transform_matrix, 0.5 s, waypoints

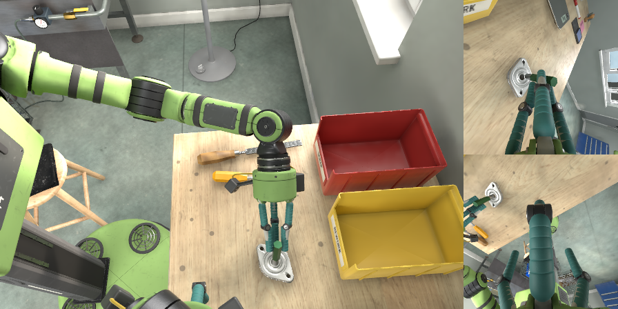R 457 -257 265, 0 0 -100, 0 -100 0, 102. L 581 -89 94, -3 -83 -56, -2 -56 83, 20. Camera 513 -251 743, -1 49 -87, 100 -6 -5
right matrix: 1.000 0.000 0.000 0.457 0.000 -1.000 0.000 -0.257 0.000 0.000 -1.000 0.265; gripper: 0.102
left matrix: 0.999 -0.022 -0.028 0.581 -0.035 -0.562 -0.826 -0.089 0.002 0.827 -0.563 0.094; gripper: 0.020

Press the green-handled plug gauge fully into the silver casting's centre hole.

left matrix: 0.999 -0.025 -0.022 0.580 -0.033 -0.565 -0.825 -0.087 0.008 0.825 -0.565 0.089; gripper: 0.000
